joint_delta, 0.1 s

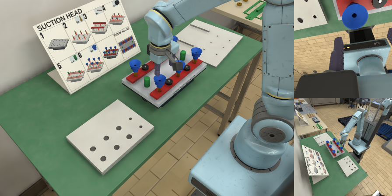R joints -19 11 -9 120 -11 57 -6, 437 80 207, 0 2 -100, -2 -100 -2, 65. Torso joints 530. Base. Camera 31 583 769, 46 -50 -73, -74 -67 0

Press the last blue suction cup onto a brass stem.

R494434501495458585492503 B500500500
